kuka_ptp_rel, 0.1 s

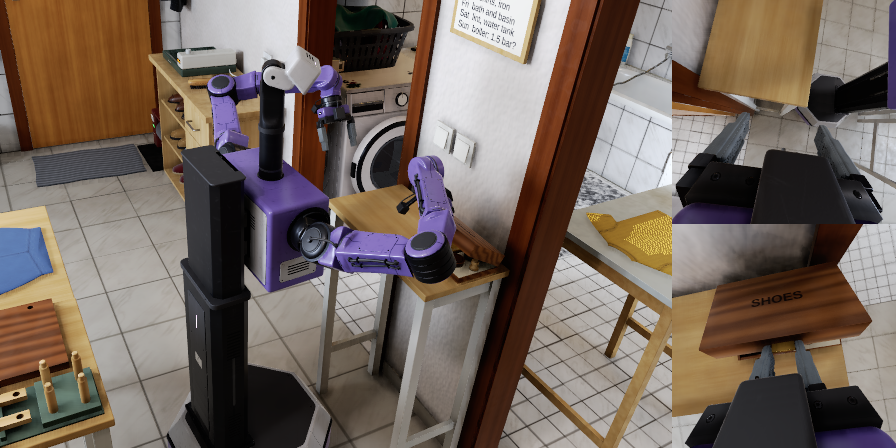R joints 146 68 57 130 -56 -97 92, 452 -247 113, 43 -4 -90, -8 -100 0, 32. L joints 153 67 44 107 -8 -100 -31, 433 245 153, -4 -50 -86, -100 7 0, 94. Torso joints 612. Base. Camera -653 -1276 1011, 50 69 -53, 83 -55 8

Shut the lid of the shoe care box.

R: PTP_REL {A1 -0.52, A2 0.85, A3 -0.70, A4 1.54, A5 -1.69, A6 0.52, A7 0.73}
R: GRIP(0.0)
L: PTP_REL {A1 0.03, A2 0.06, A3 -0.01, A4 0.02, A5 -0.01, A6 -0.03, A7 0.01}
